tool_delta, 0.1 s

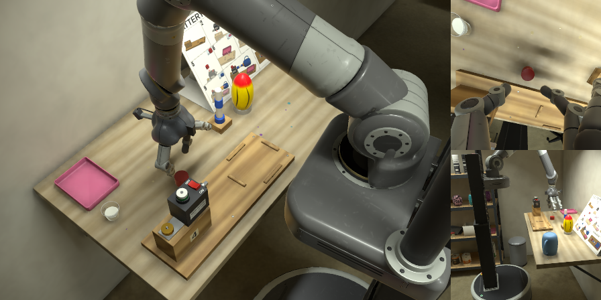R -156 938 760, 1 100 -1, 42 0 91, 58, tips 0 -42 176, 30 125 157, 0 40 178, -30 125 157. Base. Camera 1056, -2 77 64, 100 3 0

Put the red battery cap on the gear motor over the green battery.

R504505528501501495500t500500500i500499500m500500500r500500500 B500500500
